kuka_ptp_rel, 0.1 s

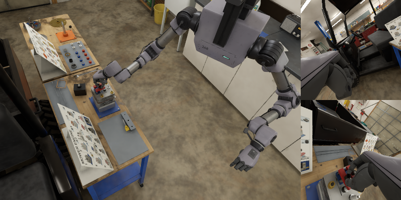R joints 3 30 93 -7 -90 80, 428 -551 221, 0 0 -100, 17 -99 0, 2, tips 15 34 124, 21 58 125, 5 44 67, -12 42 59, -27 39 54. L joints -25 42 124 23 -36 24, 435 359 280, 32 -14 -94, -94 9 -34, 0, tips 21 -44 80, 20 -47 125, 5 -44 74, -11 -40 66, -27 -37 60. Torso joints 676. Base. Camera 1036 167 1256, -55 -30 -78, -57 81 9

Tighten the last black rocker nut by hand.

R: PTP_REL {A1 1.13, A2 -0.76, A3 -1.17, A4 -1.02, A5 -1.66, A6 2.03}
R: GRIP(0.0)
R: SET_middle({middle_x 0.0, middle_y 0.5, middle_z -1.8})
